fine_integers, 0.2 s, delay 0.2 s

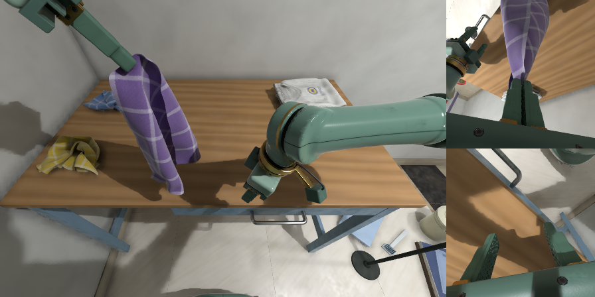R 386 -73 898, 11 17 -98, -84 54 0, 60. L 437 139 1171, 24 -40 -88, 86 51 0, 2. Base. Head 0 50. Camera 179 0 1284, 64 0 -77, 0 -100 0
38582,-7343,89775,-14225,25897,1431,6027,43727,13852,117148,13348,23473,-3350,198,0,0,0,-13,8738

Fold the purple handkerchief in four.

38568,-7341,89783,-14224,25897,1431,6027,44554,13665,117104,12155,24043,-3063,2,-26,9,1,-11,8737
